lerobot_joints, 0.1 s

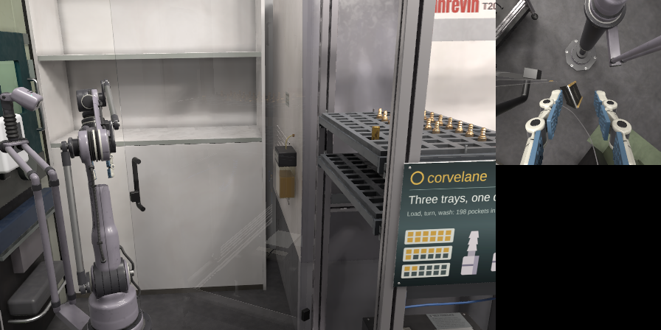R joints -63 10 75 -3 111 -21, 169 305 1200, -12 -34 -93, -99 13 8, 43. Camera -420 -820 1553, 72 64 -27, 66 -75 -2
{"j1.pos": -62.8, "j2.pos": 10.2, "j3.pos": 75.1, "j4.pos": -2.9, "j5.pos": 111.1, "j6.pos": -21.2, "grip.pos": 40}

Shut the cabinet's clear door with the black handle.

{"j1.pos": -62.7, "j2.pos": 18.3, "j3.pos": 75.2, "j4.pos": -6.5, "j5.pos": 111.5, "j6.pos": -25.6, "grip.pos": 40}
